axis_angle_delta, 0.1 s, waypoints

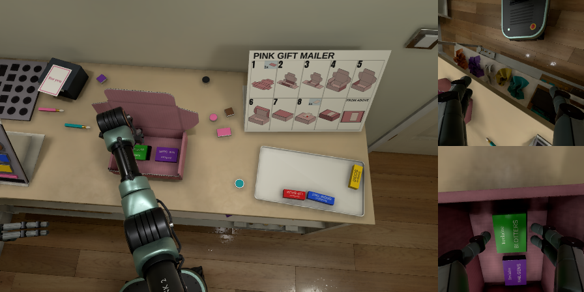R 636 -84 33, 0 0 -100, 96 -27 0, 67, tips 0 -43 146, 12 41 147, -12 41 146. L 419 242 88, -1 -47 -89, 1 88 -47, 126, tips 0 75 145, 12 -74 147, -12 -74 147. Base. Camera 252 -298 1004, 34 -6 -94, -19 -98 0

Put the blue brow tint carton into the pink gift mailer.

right position: 0.0 0.0 1.5; gripper: 6.9; thumb: 0.0 -0.1 0.0; index: 0.0 0.2 0.0; middle: 0.0 0.2 0.0
left position: 0.0 -0.1 0.0; rotation: -0.35 0.69 0.63 0.7; thumb: 0.0 0.0 0.0; index: 0.0 0.0 0.0; middle: 0.0 0.0 0.0
base: 0.0 0.0 0.0
